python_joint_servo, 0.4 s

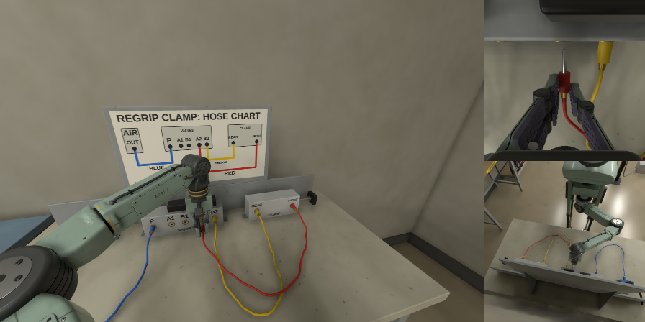R joints -52 104 78 98 -105 -99 -48, 727 8 63, 0 0 -100, -1 -100 0, 14. Torso joints 581. Base. Camera 246 -22 501, 91 -22 -36, -24 -97 0
arm.servo_j([-0.902, 1.810, 1.368, 1.707, -1.840, -1.736, -0.846])
arm.gripper.move(0.014)
torso.move(0.581)
base.move(0.000, 0.000, 0.000)

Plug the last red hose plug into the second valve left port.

arm.servo_j([-0.886, 1.807, 1.374, 1.676, -1.832, -1.738, -0.830])
arm.gripper.move(0.000)
